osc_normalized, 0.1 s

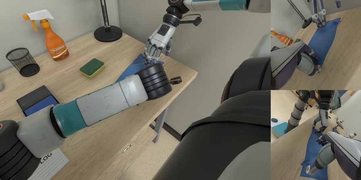R 353 -474 70, 0 1 -100, -4 100 1, 93, tips 16 -8 122, 21 101 120, 4 102 123, -13 103 120, -28 100 99. L 313 -296 17, 0 0 -100, -94 35 -1, 19, tips 15 -31 122, 21 -65 123, 4 -65 123, -13 -66 120, -28 -68 107. Camera 92 -55 457, 44 -45 -78, -72 -69 0

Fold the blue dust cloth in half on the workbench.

[0.000, 0.000, 0.000, 0.000, 0.000, 0.000, -1.00, 0.000, 0.000, 0.000, 0.000, 0.000, 0.000, 0.000, 0.000, 0.000, 0.000, 0.000, 0.000, 0.000, 0.000, 0.000, 0.000, -0.003, -0.007, 0.000, 0.000, 0.000, 0.58, 0.000, 0.000, 0.000, 0.000, 0.000, 0.000, 0.000, 0.000, 0.000, 0.000, 0.000, 0.000, 0.000, 0.000, 0.000]
